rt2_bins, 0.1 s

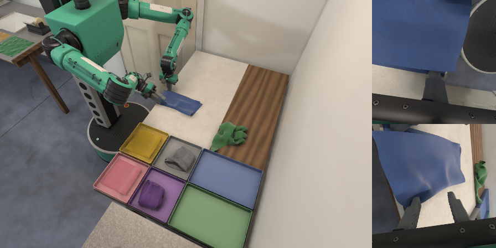R 477 -30 39, 80 13 -58, 59 0 81, 50. L 464 100 14, 0 -1 -100, -100 -1 0, 0. Base. Camera 1018 -821 1013, -26 56 -79, 90 43 0

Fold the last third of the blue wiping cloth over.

0 127 128 128 128 128 128 140 126 128 128 128 128 128 255 128 128 128
